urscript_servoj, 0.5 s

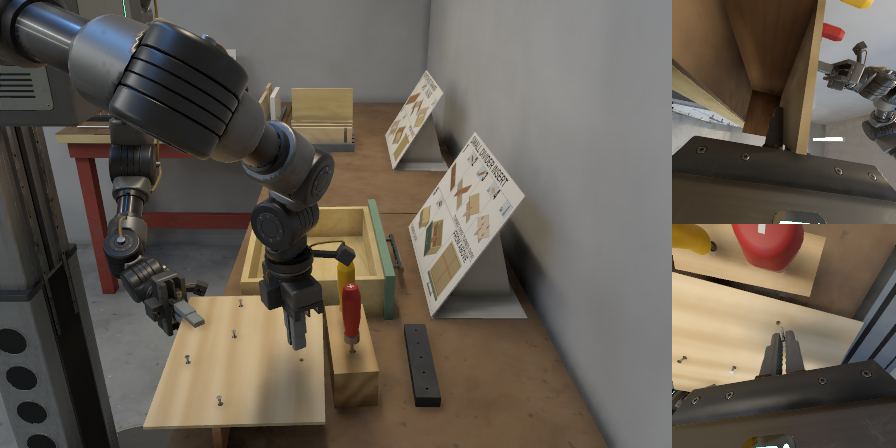R joints 80 38 -120 102 -53 -16 -59, 458 -282 941, 4 3 -100, 50 -86 0, 6. L joints -4 -1 -79 63 36 24 -78, 271 -172 888, 68 -73 0, 0 0 100, 5. Torso joints 941. Base. Camera 530 -995 1469, -1 91 -42, 100 2 0
servoj([1.4024, 0.6611, -2.0983, 1.7869, -0.9285, -0.2788, -1.0291]) # right
rq_move(240) # right
servoj([-0.0664, -0.0232, -1.3869, 1.1025, 0.6222, 0.4193, -1.3684]) # left
rq_move(244) # left
set_torso([0.941])
set_base([0.000, 0.000, 0.0000])

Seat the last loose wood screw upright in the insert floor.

servoj([1.4116, 0.6341, -2.0732, 1.7520, -0.9989, -0.2302, -0.6943]) # right
rq_move(244) # right
servoj([-0.0660, -0.0214, -1.3876, 1.1072, 0.6220, 0.4162, -1.3688]) # left
rq_move(255) # left
set_base([0.000, 0.000, -0.0001])
